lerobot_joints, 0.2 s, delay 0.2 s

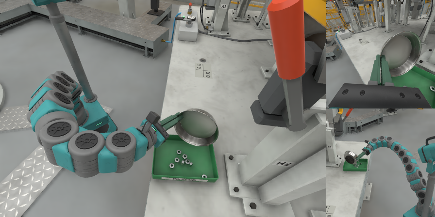R joints -30 12 20 9 44 33 105, 647 300 147, -12 96 -26, 98 7 -21, 2. Torso joints 112. Camera 872 37 579, -50 43 -75, 62 79 4
{"j1.pos": -30.1, "j2.pos": 12.4, "j3.pos": 20.2, "j4.pos": 9.2, "j5.pos": 44.1, "j6.pos": 33.2, "j7.pos": 105.2, "grip.pos": 3, "t1.pos": 111.7}

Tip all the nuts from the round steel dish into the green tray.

{"j1.pos": -29.8, "j2.pos": 12.1, "j3.pos": 14.7, "j4.pos": 8.9, "j5.pos": 39.1, "j6.pos": 32.7, "j7.pos": 99.8, "grip.pos": 0, "t1.pos": 111.8}
